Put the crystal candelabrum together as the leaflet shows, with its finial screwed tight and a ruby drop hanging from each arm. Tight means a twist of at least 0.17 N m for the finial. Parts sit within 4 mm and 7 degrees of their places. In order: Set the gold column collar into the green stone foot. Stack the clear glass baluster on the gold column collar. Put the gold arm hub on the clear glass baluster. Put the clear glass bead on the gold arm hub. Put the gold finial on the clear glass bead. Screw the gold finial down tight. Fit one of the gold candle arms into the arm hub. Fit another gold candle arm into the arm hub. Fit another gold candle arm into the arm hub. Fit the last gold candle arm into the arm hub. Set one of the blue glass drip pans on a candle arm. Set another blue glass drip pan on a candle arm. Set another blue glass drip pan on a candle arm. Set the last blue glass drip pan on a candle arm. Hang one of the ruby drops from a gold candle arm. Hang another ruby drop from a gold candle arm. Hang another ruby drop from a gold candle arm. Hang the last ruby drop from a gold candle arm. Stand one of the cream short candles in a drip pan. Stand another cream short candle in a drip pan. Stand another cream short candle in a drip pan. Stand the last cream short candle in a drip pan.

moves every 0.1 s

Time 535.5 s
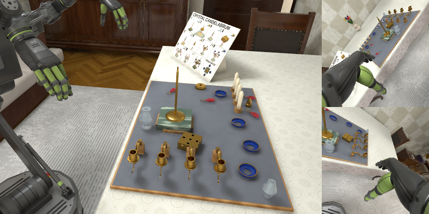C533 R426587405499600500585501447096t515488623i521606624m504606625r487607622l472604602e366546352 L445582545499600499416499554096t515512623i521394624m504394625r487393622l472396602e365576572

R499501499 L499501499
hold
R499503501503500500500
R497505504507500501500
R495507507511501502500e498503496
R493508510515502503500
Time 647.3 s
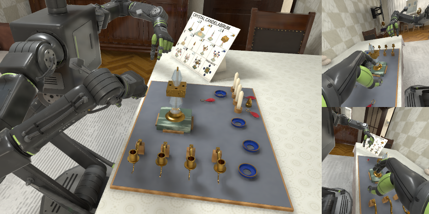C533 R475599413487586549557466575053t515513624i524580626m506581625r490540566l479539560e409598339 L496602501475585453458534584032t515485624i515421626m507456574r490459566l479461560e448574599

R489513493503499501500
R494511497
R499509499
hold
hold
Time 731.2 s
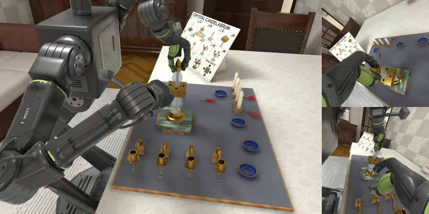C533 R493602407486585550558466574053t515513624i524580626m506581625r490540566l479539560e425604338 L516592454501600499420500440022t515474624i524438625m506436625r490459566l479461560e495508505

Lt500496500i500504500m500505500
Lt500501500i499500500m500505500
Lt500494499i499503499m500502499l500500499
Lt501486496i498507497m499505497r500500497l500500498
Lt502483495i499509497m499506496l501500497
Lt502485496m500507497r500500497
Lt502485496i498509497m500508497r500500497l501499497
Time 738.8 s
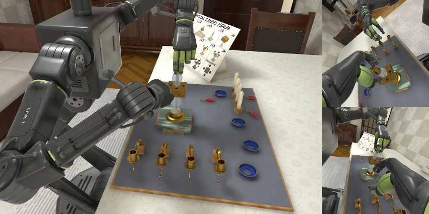C533 R494601407486585551558466574053t515513624i524580626m506581625r490540566l479539560e426603337 L517591454499600501497499600043t515482624i524424625m506424625r490460566l479461560e513540553

L498506501500460500500e476453492
L499508501500460500500
L500507501500460500500
L499508500500458500500
L500508501499455500500e483467461
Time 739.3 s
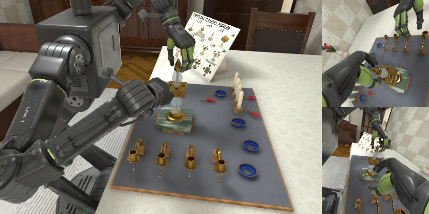C533 R493600407486585550558466574053t515513624i524580626m506581625r490540566l479539560e426603337 L516591454498600500429499571043t515482624i524424625m506424625r490460566l479461560e502518544

L500507501499454500500
L499507501500453500500
L499507501501453500500
L500501500500453500500e491490454
L499501501500453500500e500500460
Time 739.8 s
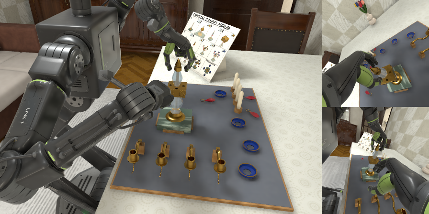C533 R493602407486585551558466574053t515513624i524580626m506581625r490540566l479539560e425604338 L516592454500600499400500492043t515482624i524424625m506424625r490460566l479461560e496507518

L499501501500456500500
L500501501500465500500
L500501501500476501500
L499501501500488501500
hold
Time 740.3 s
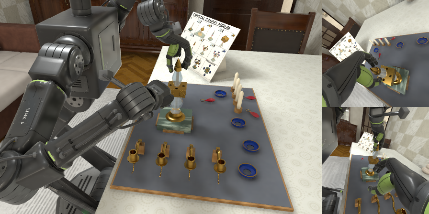C533 R493602407486585550558466574053t515513624i524580626m506581625r490540566l479539560e425604338 L516592454500600499420499440043t515482624i524424625m506424625r490460566l479461560e496509505

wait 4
L501501501
hold
hold
hold
Lt500496500i500504500m500505500
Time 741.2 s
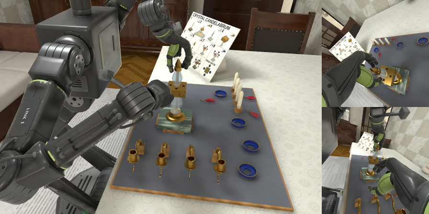C533 R493602407486585550558466574053t515513624i524580626m506581625r490540566l479539560e425604338 L516592454500600499420499440043t515482624i524424625m506424625r490460566l479461560e496509505

hold
Lm500505500
Lt500497500i500504500m500505500
Lm500505500
Lt500497500i500503500m500505500
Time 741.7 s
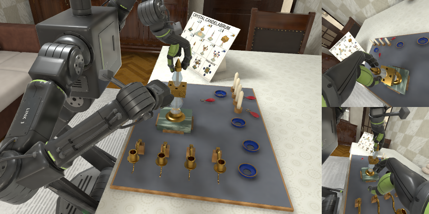C533 R493602407486585550558466574053t515513624i524580626m506581625r490540566l479539560e425604338 L516592454500600499420499440031t515477624i524430625m506433625r490460566l479461560e496509505

Lt500497500i500503500m500505500
Lt500497500i500503500m500505500
Lt500497500i500503500m500505500
Lt500497501i500503501m500499500
Lt500496500i500503500
Lt500501500i500504500
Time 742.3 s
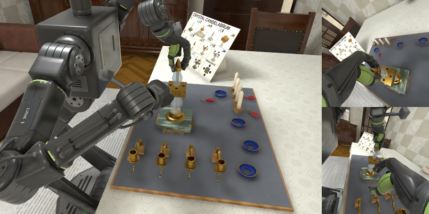C533 R493602407486585550558466574053t515513624i524580626m506581625r490540566l479539560e425604338 L516592454500600499420499440022t515473625i524436625m506436626r490460566l479461560e496509505

Li500505500
Lt500497500i500501500m500501500
Lt501488497i499503498m500505498r500500498l500499499
Lt502480494i499507497m500509496r500500497l500500497
Lt501485496i499506498m500507497l501500497
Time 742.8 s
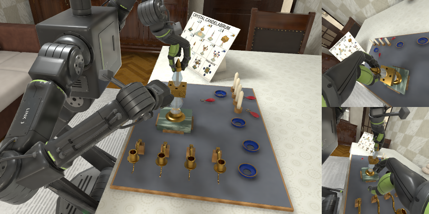C533 R493602407486585550558466574053t515513624i524580626m506581625r490540566l479539560e425604338 L516592454500600499420499440018t515470624i524438625m506437625r490460564l479461558e496509505

L500501501500502500500t501482495i499508498m499509497r500500497l501500497
L500501501500508500500t501482494i498509497r500500497
L500501501500516500500t501481494m500510496l500500498
L500501501499525500500r500500497l500500498
L500501501499532500500l500500498e502499530
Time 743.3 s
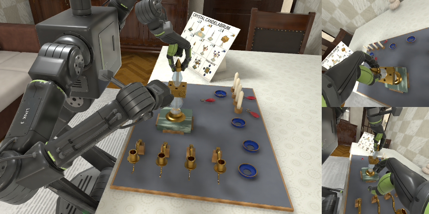C533 R493602407486585550558466574053t515513624i524580626m506581625r490540566l479539560e425604338 L516592454499600498406499466016t518470624i523438625m506438625r491460559l479461554e497509511

L500501501500534500500t499480493i499509497r499499497l500499498
L500501501500534499500t497477492i499510497m499509496l500499498
L500501501499534500500t496475490i499512496m499510495
L500501501500534500500t496474490i498513496m500511495r500499499l500499499
L500501501500534500500t495474490i498513495e507514538
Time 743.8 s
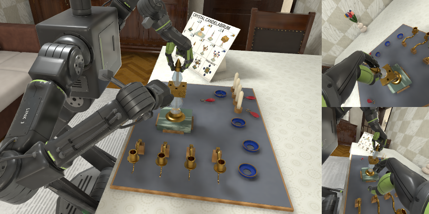C533 R493602407486585550558466574053t515513624i524580626m506581625r490540566l479539560e425604338 L516592454499600500404499528015t521469624i523438625m506439624r490459557l478459552e502514529

L500501501499535500500t494475490r500499499l500499499
L500501501499535500500t493475490r500499499
L500501501500535500500e506521534
L500501502500534500500t490475490i498512496r500499499
L500501502500534500500t488475490
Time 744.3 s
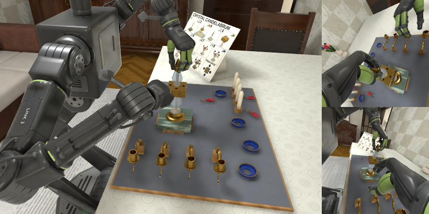C533 R493602407486585551558465574053t515513624i524580626m506581625r490540566l479539560e425604338 L517592454498600500440499580013t524467624i524439625m505439624r490457556l478458551e507525546

L500501501500535500500
L500501501499535500500t485476490
L500501501499535501500
L500501501500536501500t482477490e514527503
L500501501500536500500
